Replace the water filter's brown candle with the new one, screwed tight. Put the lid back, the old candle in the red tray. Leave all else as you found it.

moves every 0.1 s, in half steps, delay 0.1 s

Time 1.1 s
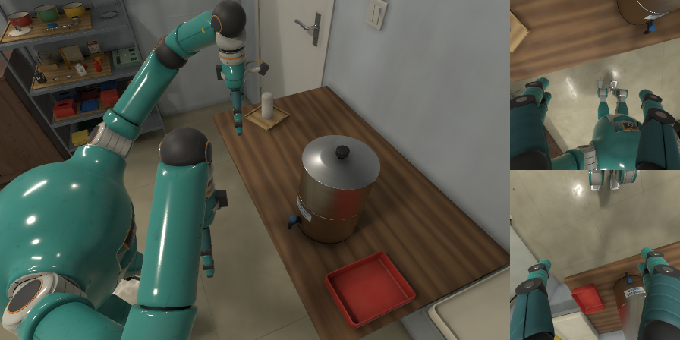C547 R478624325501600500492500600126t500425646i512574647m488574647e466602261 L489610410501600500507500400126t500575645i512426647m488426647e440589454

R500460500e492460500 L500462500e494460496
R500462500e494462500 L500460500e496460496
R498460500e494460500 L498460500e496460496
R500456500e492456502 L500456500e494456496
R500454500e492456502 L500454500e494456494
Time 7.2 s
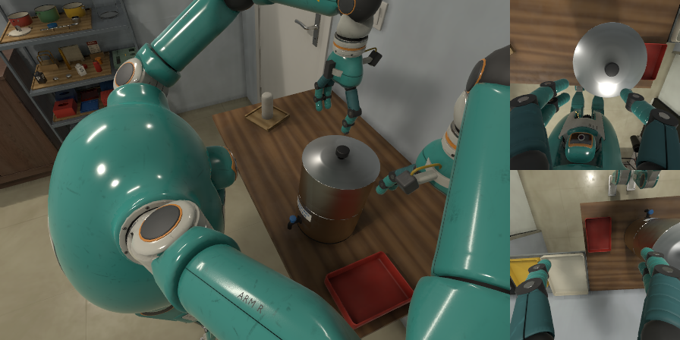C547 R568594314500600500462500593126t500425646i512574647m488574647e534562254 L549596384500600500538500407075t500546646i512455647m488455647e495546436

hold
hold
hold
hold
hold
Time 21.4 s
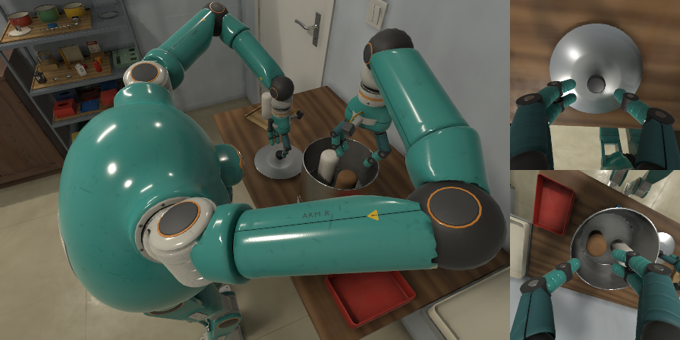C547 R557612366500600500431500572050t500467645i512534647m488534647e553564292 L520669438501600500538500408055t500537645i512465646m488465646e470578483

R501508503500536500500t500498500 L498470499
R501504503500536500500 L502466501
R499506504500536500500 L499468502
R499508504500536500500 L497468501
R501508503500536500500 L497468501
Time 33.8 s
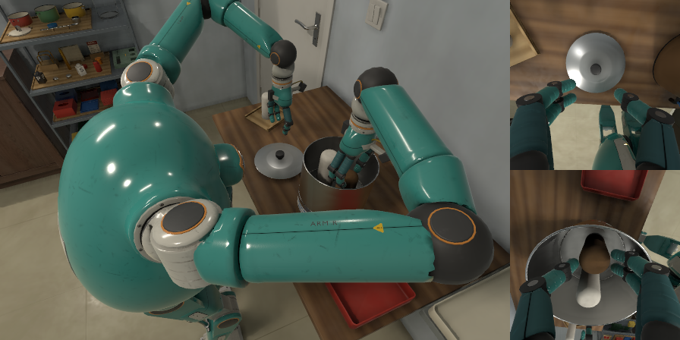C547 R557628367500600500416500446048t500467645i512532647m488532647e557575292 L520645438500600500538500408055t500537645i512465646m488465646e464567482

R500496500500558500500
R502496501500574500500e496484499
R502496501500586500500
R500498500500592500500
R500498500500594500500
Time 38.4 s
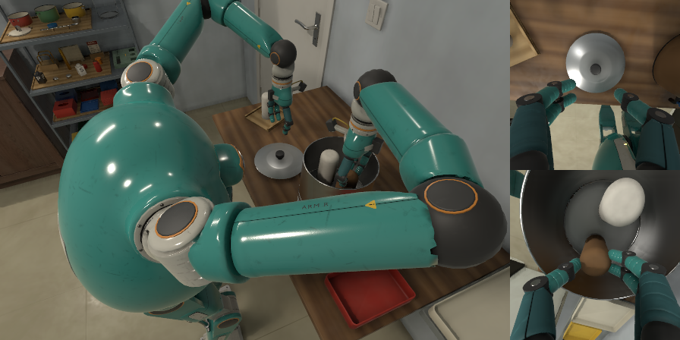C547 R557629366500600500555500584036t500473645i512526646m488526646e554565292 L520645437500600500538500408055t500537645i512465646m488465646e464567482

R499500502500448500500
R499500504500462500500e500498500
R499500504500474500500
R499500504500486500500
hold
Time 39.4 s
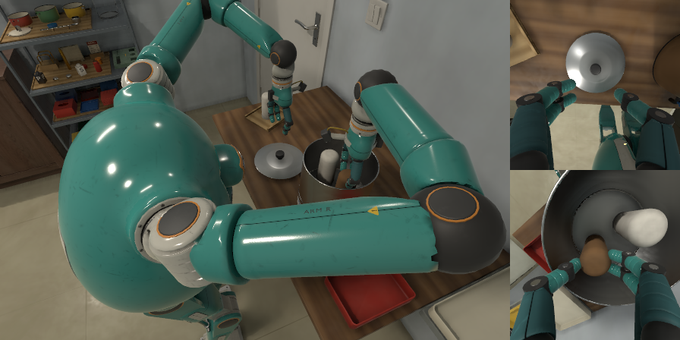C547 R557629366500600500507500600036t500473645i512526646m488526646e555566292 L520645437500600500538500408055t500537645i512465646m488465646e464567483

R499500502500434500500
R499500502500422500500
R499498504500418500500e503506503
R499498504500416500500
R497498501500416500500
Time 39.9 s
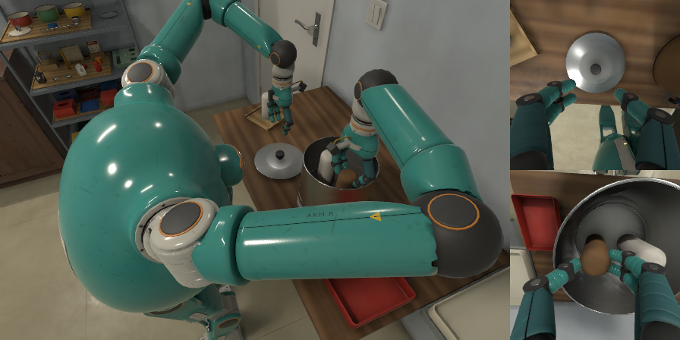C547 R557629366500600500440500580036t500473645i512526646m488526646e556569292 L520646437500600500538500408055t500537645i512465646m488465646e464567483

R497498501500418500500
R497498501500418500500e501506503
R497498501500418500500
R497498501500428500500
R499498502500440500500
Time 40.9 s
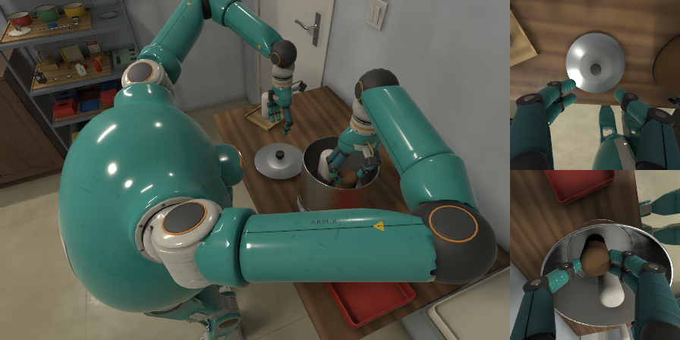C547 R557629366500600500400500492036t500473645i512526646m488526646e557574292 L520645438500600500538500408055t500537645i512465646m488465646e464567483

R499496502500486500500e497492501
R499496502500468500500
R499496502500450500500
R498496499500440500500
R500496500501446498500
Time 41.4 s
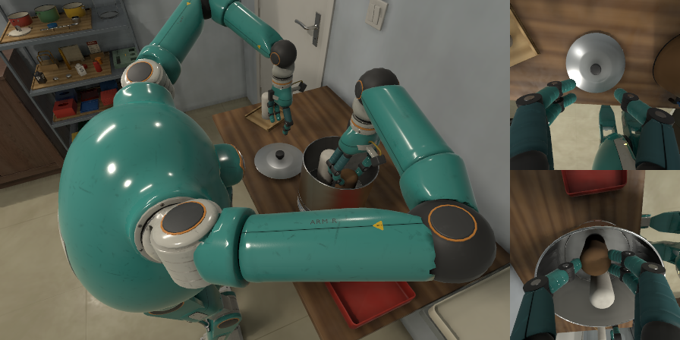C547 R557629367499600500409499459035t500473645i512525646m488525646e557574292 L520645438500600500538500408055t500537645i512465646m488465646e464567483

R500496500501462498500
R500496500500480500500
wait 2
Rt500525491i500481494m500480494
Rt500509498i500493499m500493499
Rt500499500i500501500m500501500
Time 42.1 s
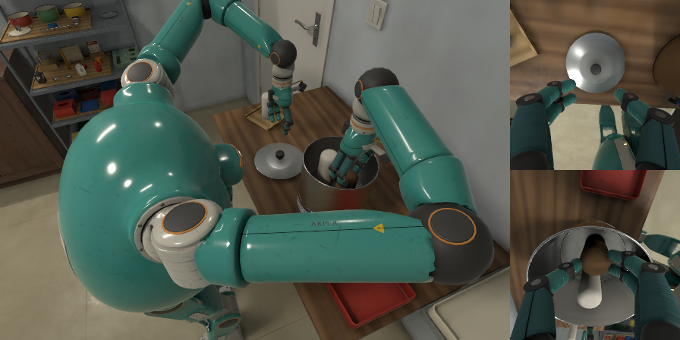C547 R557629367500600500418500443035t500473645i512526646m488526646e557575292 L520645438500600500538500408055t500537645i512465646m488465646e464567483

Rt500498500i500502500m500502500
Rt500497500i500503500m500503500
hold
hold
Rt500499500i500502500m500502500
R500500500500502500500t500497500i500504500m500504500
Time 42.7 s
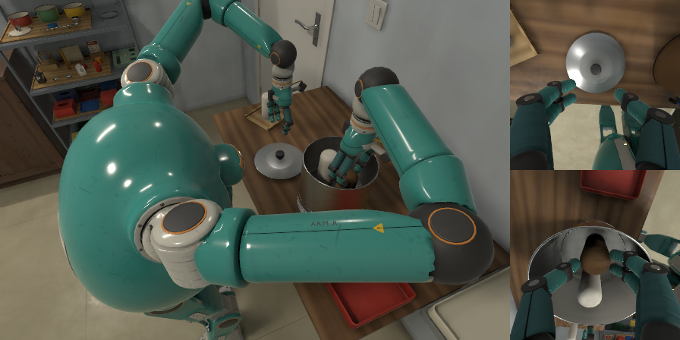C547 R557628367500600500418500443042t500470645i512529647m488529647e557575292 L520646438500600500538500408055t500537645i512465646m488465646e464567483

R500498500500512500500t500496501
R500498500500526500500
R500498500500544500500t500498500e497488501
R500498500500558500500
R500496500500574500500
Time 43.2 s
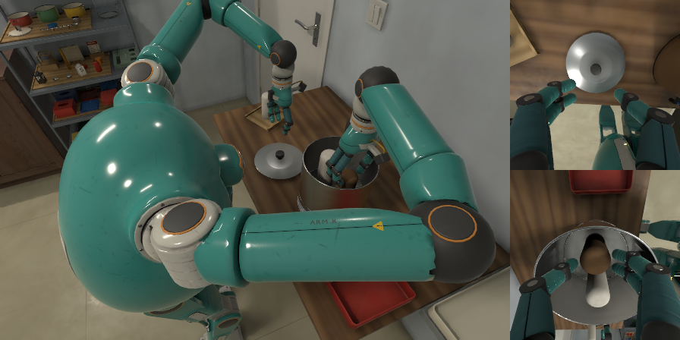C547 R557628367500600500404500472049t500466645i512533647m488532647e557573292 L520646438500600500538500408055t500537645i512465646m488465646e464567483

R500498500500586500500
R500498500500590500500e495484496
R498498499500592500500
R498500499500592500500
R500502500500592500500e496486501
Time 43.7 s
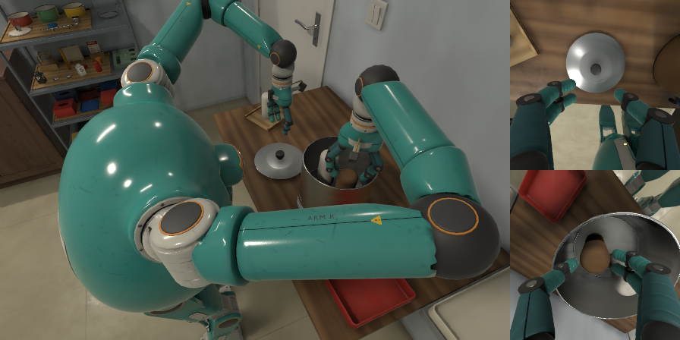C547 R557627367500600500415500553050t500466645i512533647m488533647e556570292 L520645438500600500538500408055t500537645i512465646m488465646e464567483

R500500500500592500500
R500498500500594500500
R498500499500594500500
R498500499500592500500e496486501
R500500500500592500500
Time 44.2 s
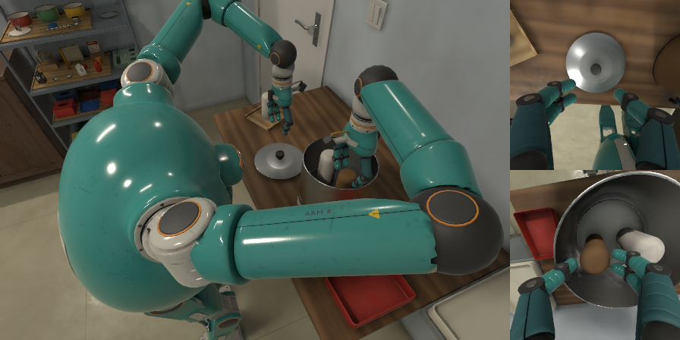C547 R557627367500600500488500599050t500466645i512533647m488533647e555567292 L520646438500600500538500408055t500537645i512465646m488465646e464567483

R502502501500592500500e494484498
R500502500500592500500
R500502500500592500500
R500504500500592500500
R500502500500592500500e494484500
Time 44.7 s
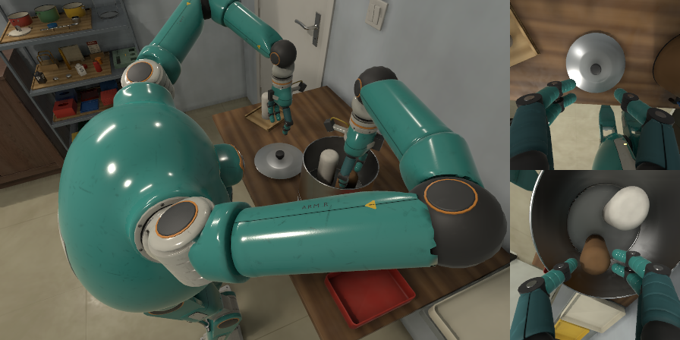C547 R557628367500600500562500579050t500466645i512533647m488533647e554564292 L520645438500600500538500408055t500537645i512465646m488465646e464567483

R500502500500580500500
R501502498500566500500
R501506498500550500500
R500506500500534500500
R500504500500518500500
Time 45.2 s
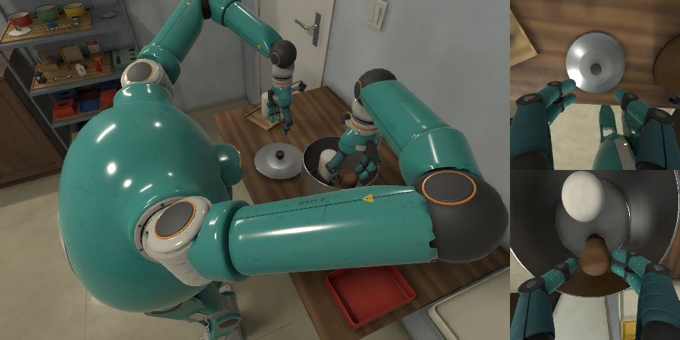C547 R557629366500600500597500524050t500466645i512533647m488533647e553561292 L520646438500600500538500408055t500537645i512465646m488465646e464567483

hold
hold
Rt500504500i500496500m500496500
Ri500495500m500495500
Rt500505500i500495500m500495500
Rt500505500i500495500m500495500
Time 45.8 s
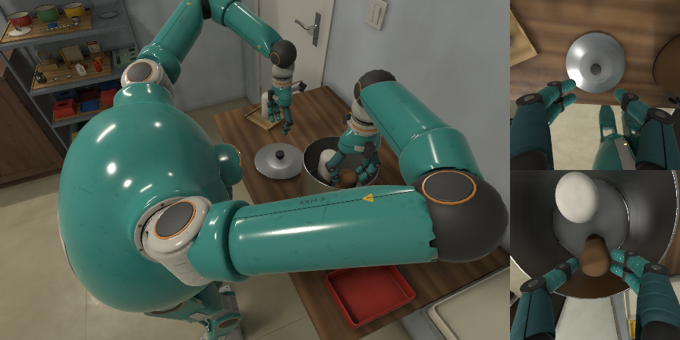C547 R557629366500600500598500522043t500469645i512529647m488529647e553561292 L520645438500600500538500408055t500537645i512465646m488465646e464567483

Rt500501500i500499500m500499500
Rt500512497i500490498m500490498
Rt500525491i500480494m500480494
Rt500534485i500473490m500473490
hold
Rt500533485i500473490m500473490
Rt500533486
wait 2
R500502500500490500500
R500502500500478500500
R500502500500466500500e500500500
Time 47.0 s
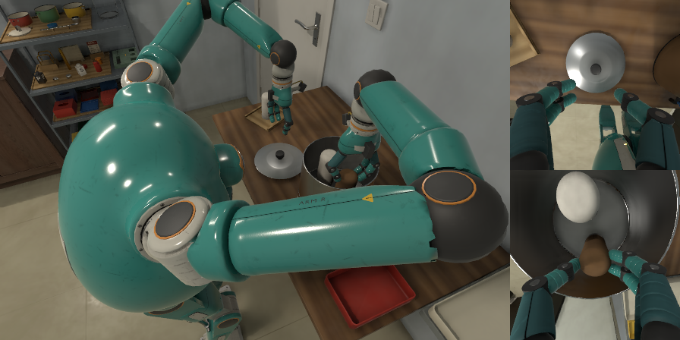C547 R557629366500600500596500527037t500472644i512527646m488526646e553562292 L520645438500600500538500408055t500537645i512465646m488465646e464567483

R499500502500454500500
R499500502500442500500
R499500502500432500500
R499500502500428500500
R497500501499430502500e503506499
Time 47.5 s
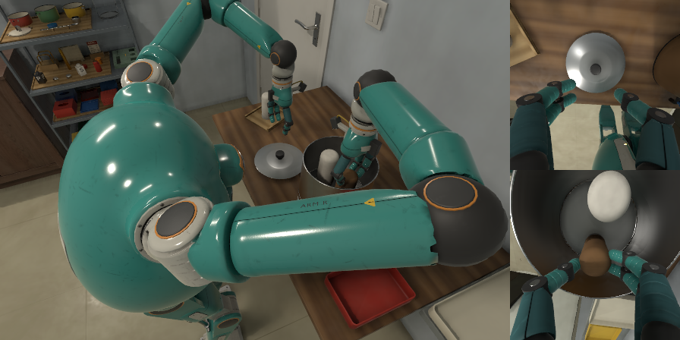C547 R557629366501600500570499571037t500472644i512527646m488526646e554564292 L520645437500600500538500408055t500537645i512465646m488465646e464567482

R497498501499438502500
R496498501500450500500
R497498501500462500500
R498498499500472500500
R500498500500486500500
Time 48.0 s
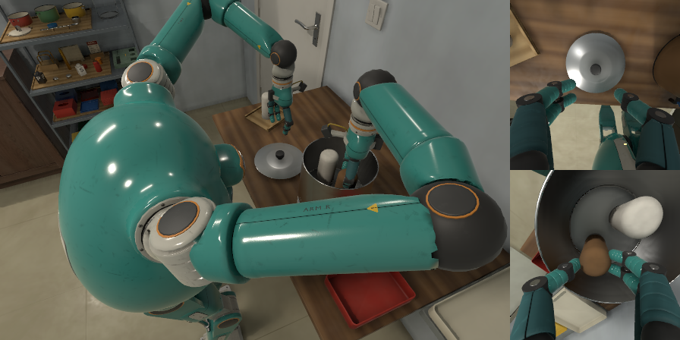C547 R557629366500600500529500596037t500472645i512527646m488526646e554566292 L520645438500600500538500408055t500537645i512465646m488465646e464567483

hold
hold
R500496500500486500500
R500496500500472500500
R500496500500458500500
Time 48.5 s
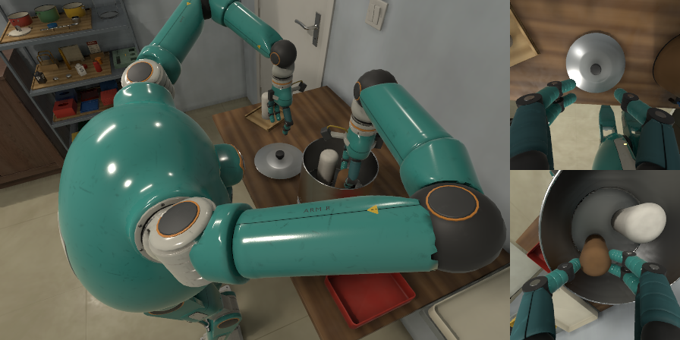C547 R557629366500600500521500598037t500472645i512527646m488526646e554566292 L520645438500600500538500408055t500537645i512465646m488465646e464567483

R500498500500444500500e501502498
R500498500500428500500
R500498500500414500500
R498498499498410499500
R498498499498410499500e503508503
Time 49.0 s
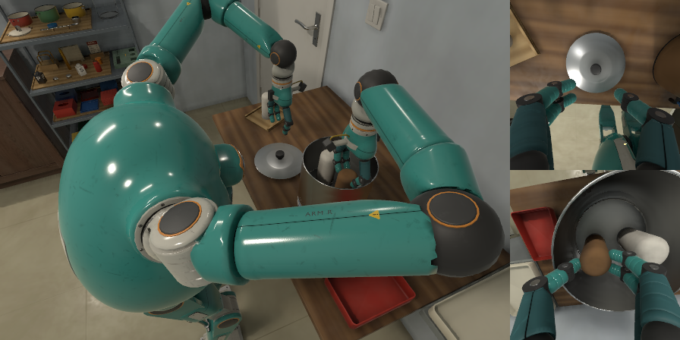C547 R557629366500600501455499589037t500472644i512527646m488526646e555569291 L520645438500600500538500408055t500537645i512465646m488465646e464567483

R498498499500408500500
R498498499500408500500
R498498499500408500500e503508503
R500498500500408500500
R498498499500410500500
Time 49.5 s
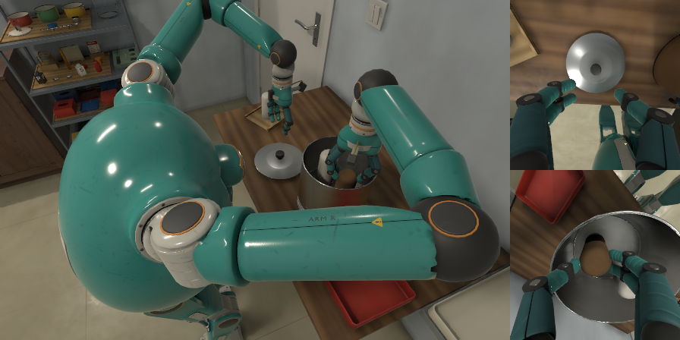C547 R557629367500600500405500531037t500472644i512527646m488526646e556571291 L520645438500600500538500408055t500537645i512465646m488465646e464567483

R499498497498412499500
R499498497498422499500e500504500
R501498498500434500500
R501498498500450500500
R501498498501466498500
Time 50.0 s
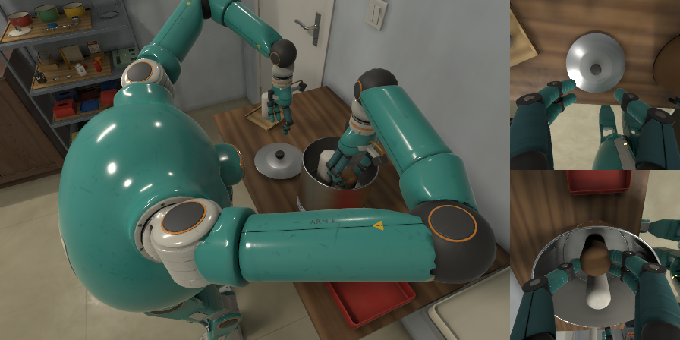C547 R557629366499600500412499453037t500473644i512527646m488526646e557575292 L520645438500600500538500408055t500537645i512465646m488465646e464567482

R501498498501482498500
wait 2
Rt500525491i500480494m500479494
Rt500509498i500493499m500493499
Rt500499500i500501500m500501500
Rt500498500i500502500m500502500
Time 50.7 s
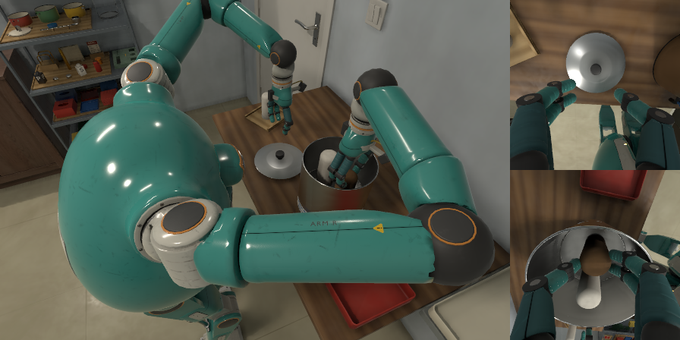C547 R557629366500600500418500442039t500471645i512528647m488527647e557575292 L520645438500600500538500408055t500537645i512465646m488465646e464567482

Rt500498500i500502500m500502500
hold
R500500500500502500500t500497500i500503500m500503500
R500498500500514500500
R501496503500528500500t500499500
R501496503500542500500t500499500m500502500
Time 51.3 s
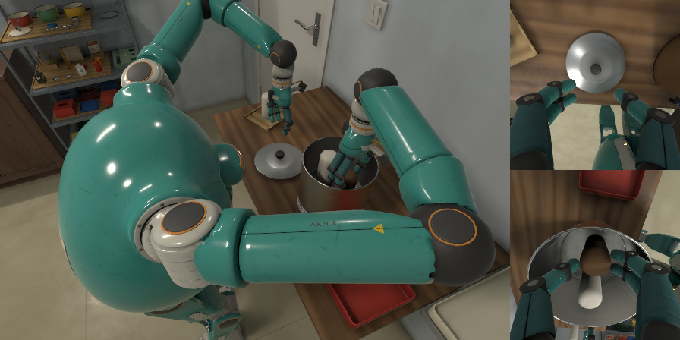C547 R557628366500600500416500446046t500468645i512531647m488531647e557575292 L520646438500600500538500408055t500537645i512465646m488465646e464567482

R499496502500556500500i500501500e497486501
R498496499500574500500i500501500
R498496499500586500500t500499501
R498496499500592500500e494484498
R500498500500592500500
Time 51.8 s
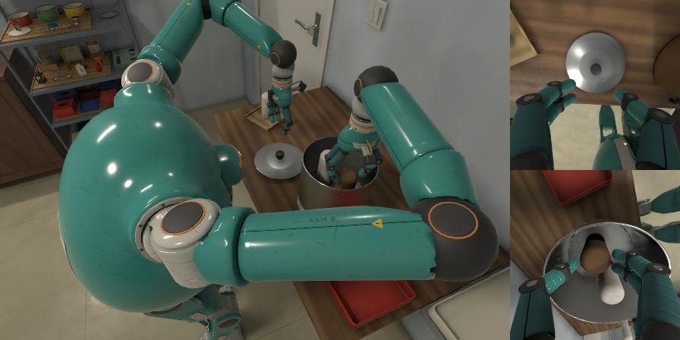C547 R557627366500600500401500512049t500467645i512532647m488532647e556571292 L520645438500600500538500408055t500537645i512465646m488465646e464567483

R500500500500592500500
R500502500500592500500
R501500498500594500500e495484496
R501500498500594500500
R502500501500592500500
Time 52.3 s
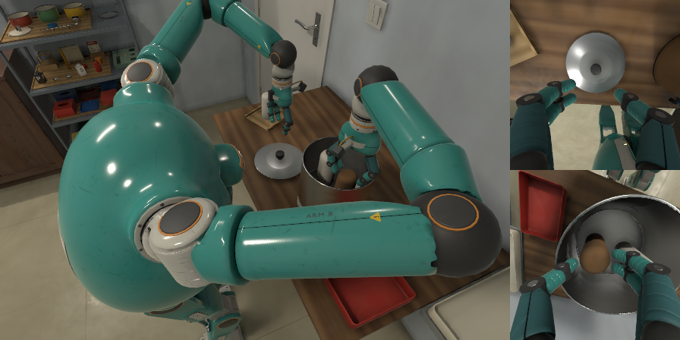C547 R557627366500600500447500585049t500466646i512532647m488532647e555567292 L520646438500600500538500408055t500537645i512465646m488465646e464567483

R501500503500592500500e496486501
R499500502500592500500
R499500502501592498500
R498502499500592500500e494484498
R499502497502594501500
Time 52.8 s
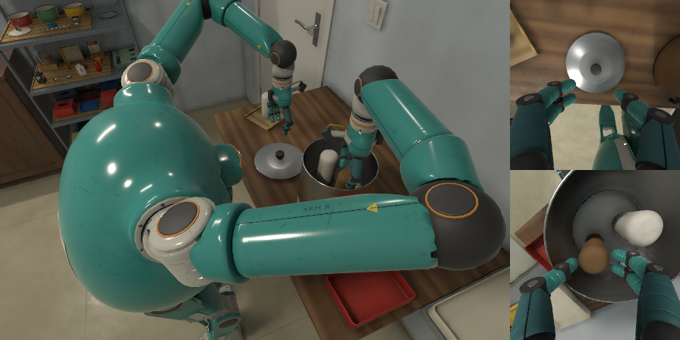C547 R557628367500600500531500595049t500466646i512532647m488532647e554564292 L520645438500600500538500408055t500537645i512465646m488465646e464567483

R501502498500594500500
R500502500500590500500
R500504500500578500500e495488502
R500506500500566500500
R500506500500550500500
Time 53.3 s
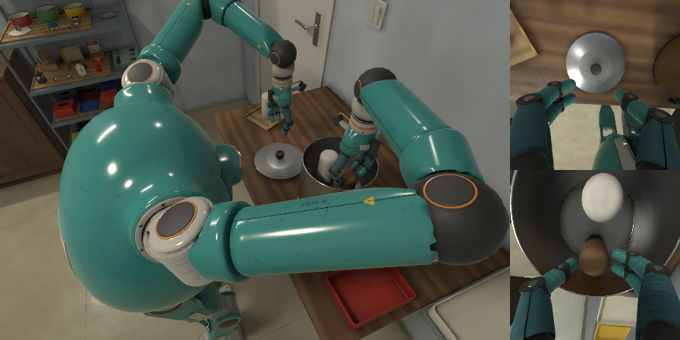C547 R557628366500600500588500548049t500466646i512532647m488532647e553561292 L520645438500600500538500408055t500537645i512465646m488465646e464567483

R500508500500534500500
R500502500500518500500
R500500500
hold
hold
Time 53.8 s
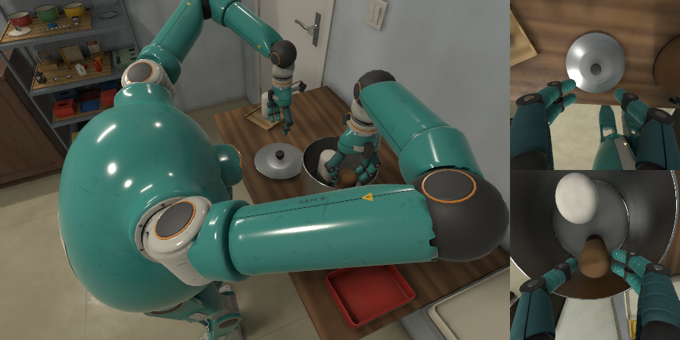C547 R557629366500600500598500522049t500466646i512532647m488532647e552561292 L520645438500600500538500408055t500537645i512465646m488465646e464567483

Rt500505500i500495500m500495500
hold
Rt500502500i500495500m500495500
Rt500500499i500495500m500495500
Rt500508498i500496499m500495499
Rt500522493i500486496m500486496
